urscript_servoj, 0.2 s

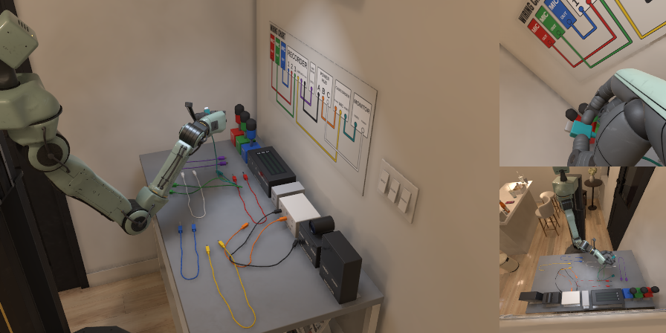R joints -36 26 112 38 -68 60, 505 528 1122, -32 92 -22, 95 32 -6, 6, tips 22 38 128, 24 73 131, 8 54 76, -13 51 67. Torso joints 566. Base. Camera 612 -1149 1894, 3 85 -52, 100 -4 -1
servoj([-0.6202, 0.4591, 1.9521, 0.6640, -1.1920, 1.0516])
rq_move(241)
set_thumb([0.022, 0.038, 0.128])
set_index([0.024, 0.073, 0.131])
set_middle([0.008, 0.054, 0.076])
set_ring([-0.013, 0.051, 0.067])
set_torso([0.566])
set_base([0.000, 0.000, 0.0000])

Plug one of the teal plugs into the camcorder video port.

servoj([-0.6090, 0.4685, 1.9743, 0.6549, -1.1918, 1.0915])
rq_move(255)
set_thumb([0.023, 0.047, 0.125])
set_index([0.026, 0.062, 0.125])
set_middle([0.008, 0.053, 0.076])
set_base([0.000, 0.000, 0.0001])
